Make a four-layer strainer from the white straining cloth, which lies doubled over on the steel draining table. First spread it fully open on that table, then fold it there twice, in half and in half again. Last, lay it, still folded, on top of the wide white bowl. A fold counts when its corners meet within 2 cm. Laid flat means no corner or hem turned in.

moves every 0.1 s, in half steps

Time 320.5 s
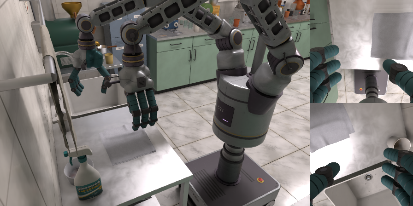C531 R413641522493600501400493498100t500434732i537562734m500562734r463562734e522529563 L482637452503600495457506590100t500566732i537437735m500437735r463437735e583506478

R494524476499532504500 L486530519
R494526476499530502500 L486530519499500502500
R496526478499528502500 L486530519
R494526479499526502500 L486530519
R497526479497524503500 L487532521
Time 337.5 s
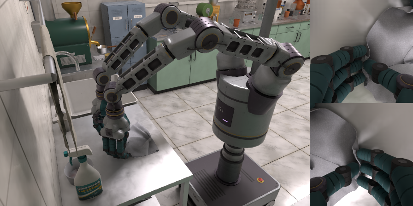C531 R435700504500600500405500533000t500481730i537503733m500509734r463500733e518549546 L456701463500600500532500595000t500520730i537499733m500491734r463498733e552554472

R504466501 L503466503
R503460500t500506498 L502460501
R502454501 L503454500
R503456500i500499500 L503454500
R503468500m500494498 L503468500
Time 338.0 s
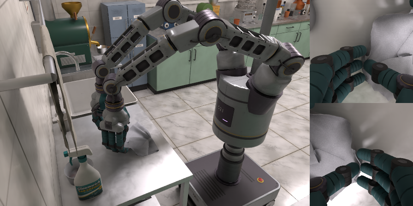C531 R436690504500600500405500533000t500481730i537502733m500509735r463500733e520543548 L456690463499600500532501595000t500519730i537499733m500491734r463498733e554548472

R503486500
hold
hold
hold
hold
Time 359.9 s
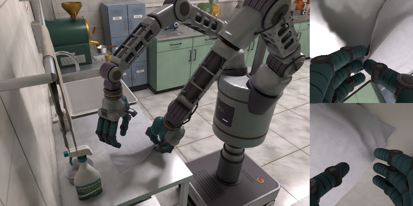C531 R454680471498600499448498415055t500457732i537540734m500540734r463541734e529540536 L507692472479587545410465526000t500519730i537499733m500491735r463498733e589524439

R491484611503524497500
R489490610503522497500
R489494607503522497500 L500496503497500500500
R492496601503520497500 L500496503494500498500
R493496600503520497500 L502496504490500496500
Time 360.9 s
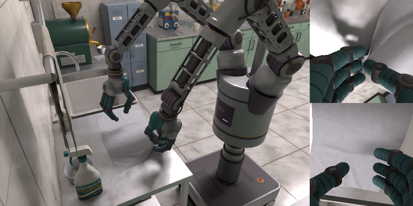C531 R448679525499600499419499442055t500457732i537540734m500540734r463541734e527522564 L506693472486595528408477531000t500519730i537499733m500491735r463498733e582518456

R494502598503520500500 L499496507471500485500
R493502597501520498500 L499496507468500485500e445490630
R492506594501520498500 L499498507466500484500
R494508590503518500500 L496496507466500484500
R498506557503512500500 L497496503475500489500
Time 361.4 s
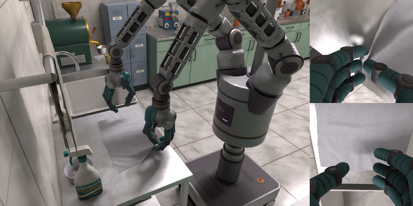C531 R446682549500600500410500457055t500457732i537540734m500540734r463541734e526519575 L506693473499600504406497534000t500519730i537499733m500491735r463498733e572514486

R500498521 L502496501
hold
R504494495 L503498497497502500500
R503496497
L502496501498500499500
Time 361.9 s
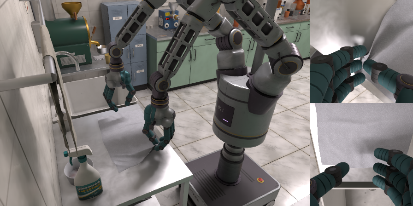C531 R446681550500600500409500458055t500457732i537540734m500540734r463541734e526519576 L506693472500600500406500534000t500519730i537499733m500491735r463498733e570515493

R503496500
R504496498
R504496495
hold
L503498500
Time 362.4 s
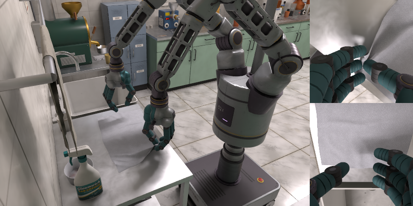C531 R446681550500600500409500457055t500457732i537540734m500540734r463541734e526519576 L506693472500600500406500534000t500519730i537499733m500491735r463498733e570515494

hold
hold
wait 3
L503508500
L501520498
L497526500
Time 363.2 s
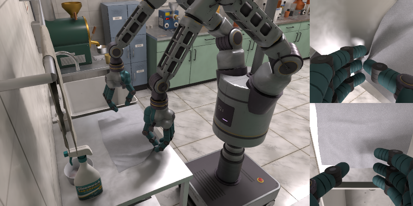C531 R446681550500600500409500457055t500457732i537540734m500540734r463541734e526519576 L506696473501600500406501534000t500519730i537499733m500491735r463498733e568516494

L490522502
L488516505
R504496498 L490512505
L492510503
L493510502m500506498
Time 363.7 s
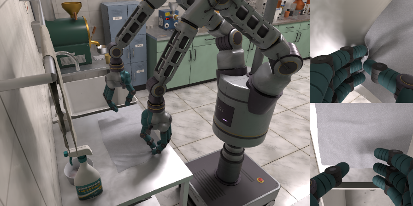C531 R446682550500600500409500457055t500457732i537540734m500540734r463541734e526519576 L503700474501600500406501534000t500519730i537499733m500491735r463498733e564521495

L497510500t500502499i500491501m500497499r500491501
L500508500t500515501i500477502m500483500r500483501
Lt500524502i500470501m500479499r500464502
Lt500523502m500469501r500469501
L507502498t500520502i500479500m500473501r500474501
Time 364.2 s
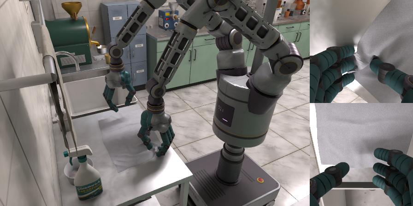C531 R447681550500600500409500457055t500457732i537540734m500540734r463541734e526519576 L502702474500600500406500534042t500537731i537470734m500466734r463467734e563522495

L511502496t500516501i500486500m500480500r500480500
L513502498t500512501m500487500r500492500
L513502498t500508501r500499500
L513502498t500499500i500502500m500499500
L511502496t500492499i500505500m500504501r500504500
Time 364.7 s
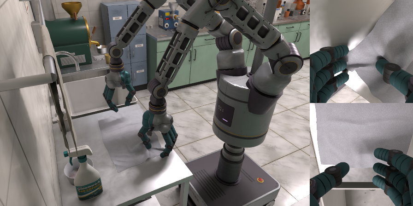C531 R446682550500600500409500457055t500457732i537540734m500540734r463541734e526519576 L504702473499600500406500534066t500548731i537460734m500453733r463457734e564521494

L513502498t500487498i500507499m500507500r500504500
L514502496
L511502496t500492499i500504499m500504500r500503500
L511502496t500496500i500503500m500503501r500502500
L512500495t500499501m500501501
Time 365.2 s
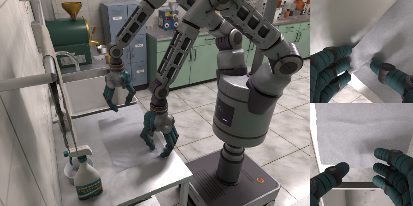C531 R446682550500600500409500457055t500457732i537540734m500540734r463541734e526519576 L506702472500600500406500534045t500535730i537467733m500462733r463463733e565521493

L514500496t500501501i500501501
L514500496t500502501m500499501r500500501
L513502498
L511502496t500502501
L514502496
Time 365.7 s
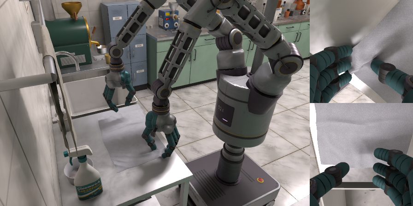C531 R446682550500600500409500457055t500457732i537540734m500540734r463541734e526519576 L508702472500600500406500534046t500537731i537468734m500463734r463464734e566520492

L515502495
L515502495
L514502496
L513502498t500501501
L510502498
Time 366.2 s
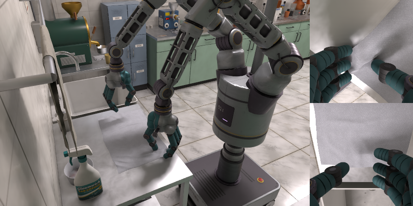C531 R446682550500600500409500457055t500457732i537540734m500540734r463541734e526519576 L510702471499600500406500534047t500538731i537468734m500463734r463463734e567519491

hold
L507494498
L506482500
L503458500e517482496
L503438500500500500500t500505500i500492500m500497500r500496500e527470500
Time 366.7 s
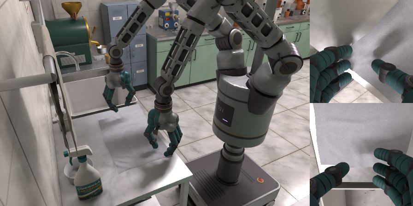C531 R446682550500600501409500457055t500457732i537540734m500540734r463541734e526519576 L510696471499600500406500534048t500539732i537468734m500462734r463463734e569516491

L504442498
L503458500501502498500
L497474497501510498500
L493482496500516500500
L490488496498524499500
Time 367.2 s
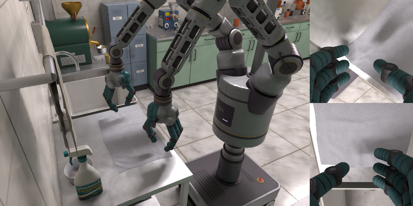C531 R446682550500600500409500457055t500457732i537540734m500540734r463541734e526519576 L509688471499600500409499542056t500544732i537460734m500459734r463459734e574511491

L488488495498530499500
L485488495500534500500
L484490494502536501500
L484492494500538500500
L484492494500538500500
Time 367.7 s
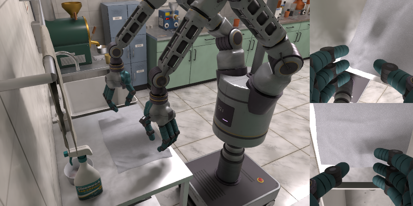C531 R446682550500600500409500457055t500457732i537540734m500540734r463541734e526519576 L505686469500600499428501570056t500544732i537460734m500459734r463459734e574511487

L484494497500536500500
L485494495502536501500
L484494494502536501500
L485492493502536501500
L485492495500536500500
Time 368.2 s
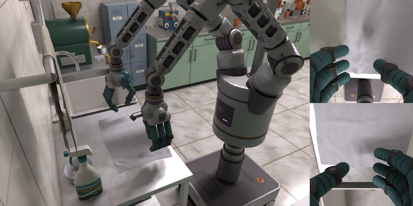C531 R446682550500600500409500457055t500457732i537540734m500540734r463541734e526519576 L500685468500600500456500590056t500544732i537460734m500459734r463459734e574513482

L487492497502536501500
L488494495500534500500
L487494494502534501500e496516470
L487494497502534501500e496516470
L488494495500536500500e495516472
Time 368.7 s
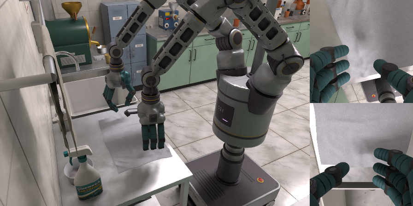C531 R446682550500600500409500457055t500457732i537540734m500540734r463541734e526519576 L496684467500600500488500599056t500544732i537460734m500459734r463459734e574516476

L487492497500536500500e494516476
L488492495500534500500
L490494496502534501500
L488494495502534501500
L488494495502534501500
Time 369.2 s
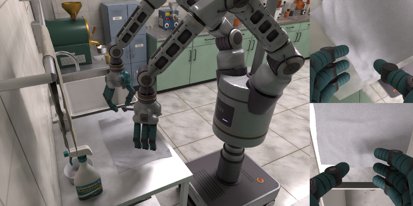C531 R446682550500600500409500457055t500457732i537540734m500540734r463541734e526519576 L492683466500600500521500598056t500544732i537460734m500459734r463459734e574518471

L487494497500534500500
L488496495500534500500
L489494498500536500500
L491496495500534500500
L490494496500534503500
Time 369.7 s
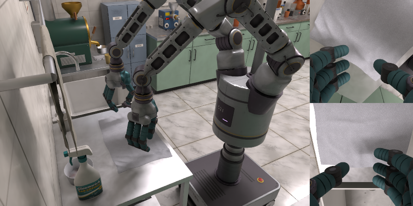C531 R446682550500600500409500457055t500457732i537540734m500540734r463541734e526519576 L488683465501600500552500586056t500544732i537460734m500459734r463459734e573521467

L488494495502534501500
L490494496500536500500
L490496496500534500500
L489496498499534502500
L491496495500534500500
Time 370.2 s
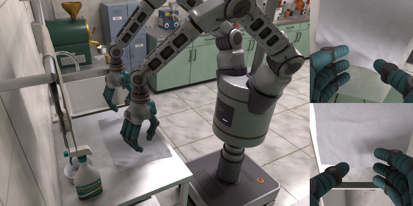C531 R446682550500600500409500457055t500457732i537540734m500540734r463541734e526519576 L485682465500600500577500564056t500544732i537460734m500459734r463459734e573523463

L490496496502536501500
L490496496502534501500
L491496498500532500500
L496498499500520500500
hold
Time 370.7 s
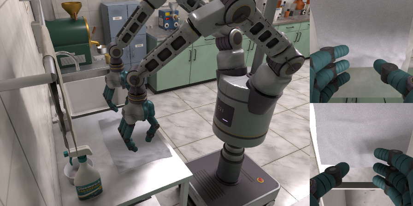C531 R446682550500600500409500457055t500457732i537540734m500540734r463541734e526519576 L482682464501600500591499542056t500544732i537460734m500459734r463459734e572527459

hold
hold
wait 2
L503496497
L504496495
hold
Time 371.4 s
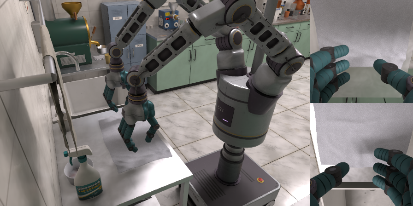C531 R446682550500600500409500457055t500457732i537540734m500540734r463541734e526519576 L482682464500600500590500543056t500544732i537460734m500459734r463459734e572526459

hold
hold
R500528497 L506528500
R498558493500502500500 L507558498500502500500
R498572493 L508572497e472548489
